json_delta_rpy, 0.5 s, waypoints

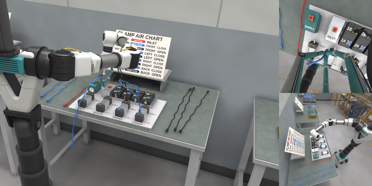R 610 -192 990, -12 11 -99, -34 -94 -6, 4, tips 0 -10 199, 6 3 198, -7 5 200. Base. Camera -935 -678 1803, 86 14 -48, 18 -98 5

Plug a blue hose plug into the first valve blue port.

{"arm": {"position": {"x": 10.7, "y": -19.8, "z": -2.7}, "grip": 0.00, "thumb": {"thumb_x": 0.0, "thumb_y": 8.1, "thumb_z": -2.7}, "index": {"index_x": -6.3, "index_y": -3.1, "index_z": -2.4}, "middle": {"middle_x": 9.4, "middle_y": -7.1, "middle_z": -4.3}}, "base": {"forward": -0.1, "left": 0.5, "turn_left": 0.0}}
